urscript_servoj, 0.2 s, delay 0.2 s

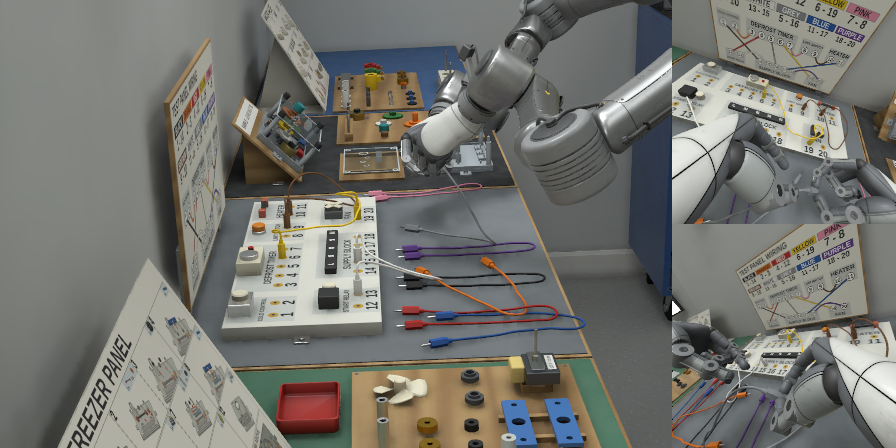R joints 39 65 -75 114 20 -2 108, 552 -119 109, -18 82 -54, 98 21 -1, 0, tips 18 40 123, 20 60 124, 7 49 68, -11 46 61. L joints 56 39 -74 127 27 -74 145, 551 -53 162, 1 -73 -68, -86 -36 37, 11, tips 15 -31 134, 16 -70 136, 7 -47 80, -11 -43 71. Torso joints 804. Base. Camera 665 1831 734, 3 -94 -34, -100 -2 -5
servoj([0.6812, 1.1425, -1.3088, 1.9849, 0.3525, -0.0392, 1.8796]) # right
rq_move(255) # right
set_thumb([0.018, 0.040, 0.123]) # right
set_index([0.020, 0.060, 0.124]) # right
set_middle([0.007, 0.049, 0.068]) # right
set_ring([-0.011, 0.046, 0.061]) # right
servoj([0.9692, 0.6771, -1.2886, 2.2135, 0.4703, -1.2882, 2.5278]) # left
rq_move(228) # left
set_thumb([0.015, -0.031, 0.134]) # left
set_index([0.016, -0.070, 0.136]) # left
set_middle([0.007, -0.047, 0.080]) # left
set_ring([-0.011, -0.043, 0.071]) # left
set_torso([0.804])
set_base([0.000, 0.000, 0.0000])

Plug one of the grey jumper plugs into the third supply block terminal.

servoj([0.4929, 1.0864, -1.1115, 2.0217, 0.2940, -0.1393, 1.8944]) # right
set_thumb([0.021, 0.061, 0.112]) # right
set_index([0.023, 0.041, 0.112]) # right
set_ring([-0.011, 0.046, 0.060]) # right
servoj([0.9111, 0.6006, -1.3001, 2.1953, 0.3520, -1.3471, 2.6299]) # left
rq_move(227) # left
set_thumb([0.016, -0.031, 0.134]) # left
set_index([0.016, -0.070, 0.135]) # left
set_ring([-0.011, -0.044, 0.071]) # left
set_base([0.000, 0.000, 0.0001])
